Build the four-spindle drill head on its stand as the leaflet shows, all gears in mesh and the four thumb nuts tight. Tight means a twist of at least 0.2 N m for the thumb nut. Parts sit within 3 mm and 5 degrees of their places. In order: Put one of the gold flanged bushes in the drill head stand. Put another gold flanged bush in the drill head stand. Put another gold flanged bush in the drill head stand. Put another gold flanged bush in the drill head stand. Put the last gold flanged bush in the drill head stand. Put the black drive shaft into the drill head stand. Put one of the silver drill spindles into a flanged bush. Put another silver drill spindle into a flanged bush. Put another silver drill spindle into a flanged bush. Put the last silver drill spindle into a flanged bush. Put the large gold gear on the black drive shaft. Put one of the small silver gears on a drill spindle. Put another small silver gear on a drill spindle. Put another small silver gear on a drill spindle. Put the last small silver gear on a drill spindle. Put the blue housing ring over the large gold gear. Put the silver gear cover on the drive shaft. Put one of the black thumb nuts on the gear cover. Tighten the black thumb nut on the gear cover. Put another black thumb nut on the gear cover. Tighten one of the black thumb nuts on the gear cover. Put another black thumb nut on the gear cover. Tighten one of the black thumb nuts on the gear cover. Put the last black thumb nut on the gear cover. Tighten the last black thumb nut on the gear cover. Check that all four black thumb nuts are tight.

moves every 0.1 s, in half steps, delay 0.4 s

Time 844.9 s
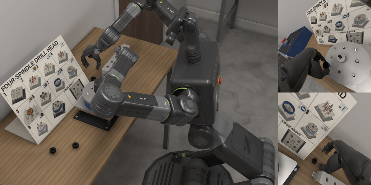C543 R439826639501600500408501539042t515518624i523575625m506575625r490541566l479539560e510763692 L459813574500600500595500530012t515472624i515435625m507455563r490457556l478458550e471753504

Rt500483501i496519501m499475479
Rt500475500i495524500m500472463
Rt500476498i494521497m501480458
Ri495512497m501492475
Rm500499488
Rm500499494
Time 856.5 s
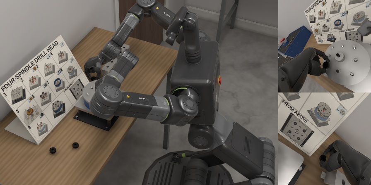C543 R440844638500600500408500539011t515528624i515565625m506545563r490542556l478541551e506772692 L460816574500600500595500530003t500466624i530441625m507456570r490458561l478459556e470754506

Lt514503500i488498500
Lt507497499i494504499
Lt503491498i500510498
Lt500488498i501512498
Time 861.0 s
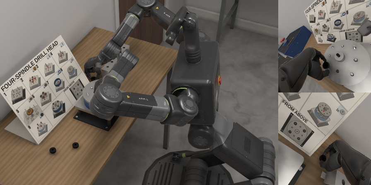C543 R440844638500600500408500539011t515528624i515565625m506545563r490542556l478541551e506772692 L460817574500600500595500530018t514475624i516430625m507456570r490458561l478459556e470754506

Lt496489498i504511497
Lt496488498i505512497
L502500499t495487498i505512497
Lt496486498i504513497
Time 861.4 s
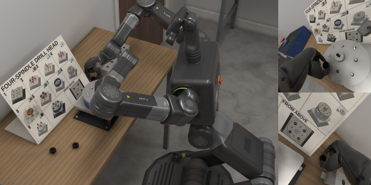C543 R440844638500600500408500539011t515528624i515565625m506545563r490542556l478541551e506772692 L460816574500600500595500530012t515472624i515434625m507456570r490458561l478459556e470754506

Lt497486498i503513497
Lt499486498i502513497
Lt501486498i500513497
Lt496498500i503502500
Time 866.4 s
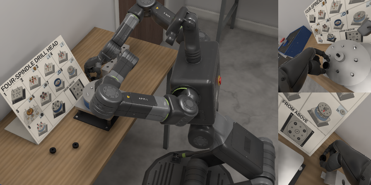C543 R440844638500600500408500539011t515529624i515565625m506545563r490543556l478541551e506772692 L460817574500600500595500530006t498468624i532438625m507456570r490458561l478459556e469755506

Lt503490498i500510498
Lt501487498i502513498
Lt498489498
hold
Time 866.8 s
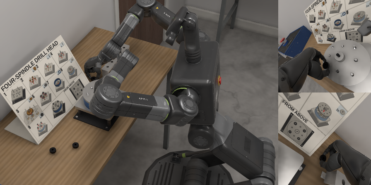C543 R440844638500600500408500539011t515529624i515566625m506545563r490543556l478541551e506772692 L460817574500600500595500530017t515475624i515431625m507456570r490458561l478459556e469755506

Lt496489497i502511497
Lt496488497i504511497
Lt495487498i505512497
Lt495486498i505513497
Lt496485498i504513497
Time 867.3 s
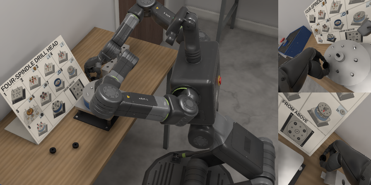C543 R440844638500600500408500539011t515529624i515566625m506545563r490543556l478541551e506772692 L460817574500600500595500530012t514472624i516435625m507456570r490458561l478459556e469755506

Lt498485498i502513497
Li501513497
Lt496498500i503502500
Lt495501500i504499500
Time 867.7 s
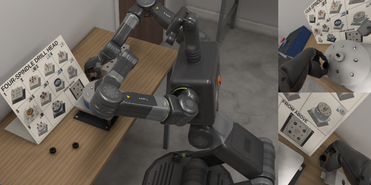C543 R440844638500600500408500539011t515529624i515566625m506545563r490543556l478541551e506772692 L460817574500600500595500530008t506469624i523437625m507456570r490458561l478459556e469754506

Lt496502500i503497500
Lt501505500i499495500
Lt509508500i492492500
Lt516509500i486492500
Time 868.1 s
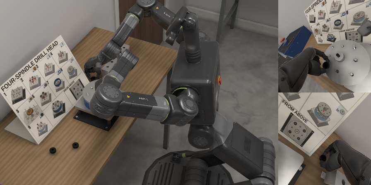C543 R440844638500600500408500539011t515529624i515566625m506545563r490543556l478541551e506772692 L460817574500600500595500530003t500466624i529441625m507456570r490458561l478459556e469754506

Lt516506500i486495500
Lt510500499i492501499
Lt504493499i497508499
Lt501488498i501512498
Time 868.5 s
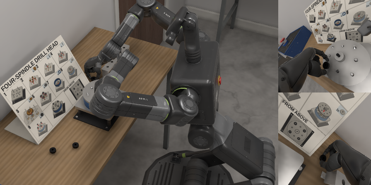C543 R440844638500600500408500539011t515529624i515566625m506545563r490543556l478541551e506772692 L460817574500600500595500530012t503472625i526434626m507456570r490458561l478459556e469755506

Lt498488498i501512498
hold
Lt497489497i503511497
Lt496489497i504511497
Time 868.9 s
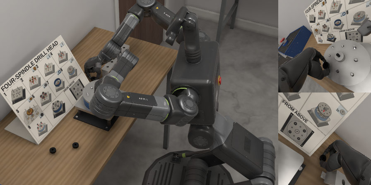C543 R440844638500600500408500539011t515529624i515566625m506545563r490543556l478541551e506772692 L460817574500600500595500530013t516473624i515434625m507456570r490458561l478459556e469755506

Lt495488497i505512496
Lt495487498i505512497
Lt496486498i504513497
Lt498485498i503513497
Lt500486498i502513497
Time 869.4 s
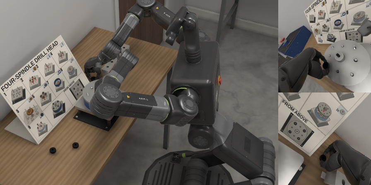C543 R440844638500600500408500539011t515529624i515566625m506545563r490543556l478541551e506772692 L460817574500600500595500530011t512471624i518435625m507456570r490458561l478459556e469755506

Lt496496500i503503500
Lt496499500i504500500
Rt501509498i501490498 Lt495501500i504498500
Lt498503500i501497500
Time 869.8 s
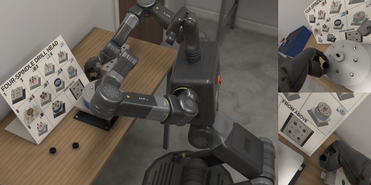C543 R440844638500600500408500539011t515529624i515566625m506545563r490543556l478541551e506772692 L460817574500600500595500530005t503467624i526439625m507456570r490458561l478459556e469755506

Lt505507500i495493500
Lt513509500i487492500
Lt517508500i485493500
Lt512503499i489498499
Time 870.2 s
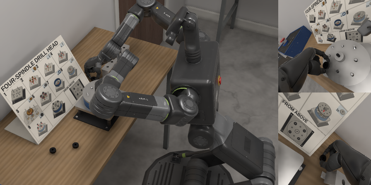C543 R440844638500600500408500539011t515529624i515566626m506545563r490543556l478541551e506772692 L460817574500600500595500530005t498467624i531439625m507456570r490458561l478459556e469755506

Lt507495499i496505499
Lt502489498i500511498
Lt501487498i501513498
Lt498489498i501511498
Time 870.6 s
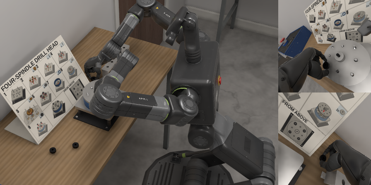C543 R440844638500600500408500539011t515529624i515565626m506545563r490543556l478541551e506772692 L460817574500600500595500530018t512475625i517431626m507456570r490458561l478459556e469755506

Lt497489498i502511498
Lt496489497i503511497
Lt496488497i505512497
Lt496487497i506512496
Lt495486498i505513497
Lt497485498i504513497
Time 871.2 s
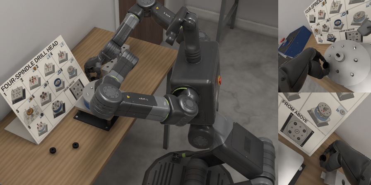C543 R440844638500600500408500539011t515529624i515565626m506545563r490543556l478541551e506772692 L460817574500600500595500530012t514472624i515435625m507456570r490458561l478459556e470755506

Lt499485498i502513497
Lt501486498i500513497
Lt496498500i503501500
Lt495501500i504498500
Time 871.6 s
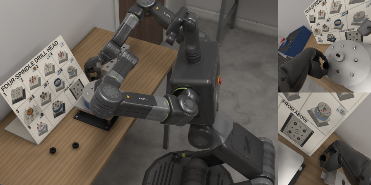C543 R440844638500600500408500539011t515529624i515565626m506545563r490543556l478541551e506772692 L460817574500600500595500530009t507470624i523437625m507456570r490458561l478459556e469755506

L502500499t496503500i503497500
Lt502506500i498494500
Lt510509500i490492500
Lt516508500i485492500
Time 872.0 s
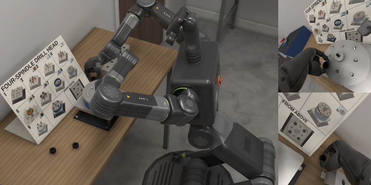C543 R440844638500600500408500539011t515529624i515565626m506545563r490543556l478541551e506772692 L460817574500600500595500530002t501466624i529441626m507456570r490458561l478459556e469754506

Lt515504500i487497500
Lt509498499i493502499
Lt504492498i499509498
Lt501488498i501513498
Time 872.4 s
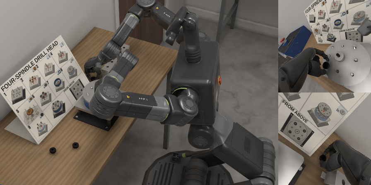C543 R440844638500600500408500539011t515529624i515565626m506545563r490543556l478541551e506772692 L460817574500600500595500530011t502471625i528435626m507456570r490458561l478459556e469755506

Lt498489498
Li501511498
Lt497489498i503511497
Lt496488498i504511497
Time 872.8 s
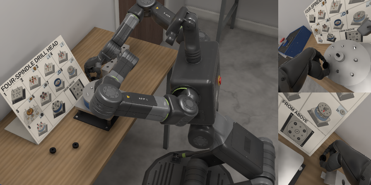C543 R440844638500600500408500539011t515529624i515565626m506545563r490543556l478541551e506772692 L460817574500600500595500530014t516473624i515433625m507456570r490458561l478459556e469755506

Lt495487498i505512497
Lt495486497i505513496
Lt496485497i505513496
Lt498485498i503514497
hold
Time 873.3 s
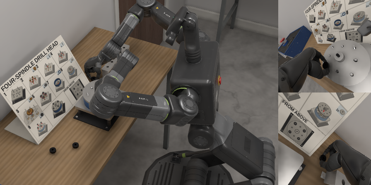C543 R440844638500600500408500539011t515529624i515565626m506545563r490543556l478541551e506772692 L460817574500600500595500530012t513472625i517435626m507456570r490458561l478459556e469755506

Lt496497500i502503500
Lt496500500i504499500
Lt495502500i504498500
Lt500504500i501496500
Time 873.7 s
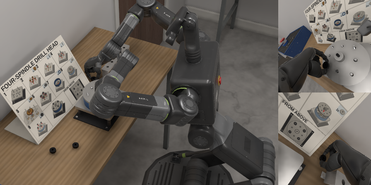C543 R440844638500600500408500539011t515529624i515565626m506545563r490543556l478541551e506772692 L460817574500600500595500530005t504467624i526439625m507456570r490458561l478459556e469755506

Lt507507500i494493500
Lt514508500i486492500
Lt516507499i485494499
Lt511501499i490500499
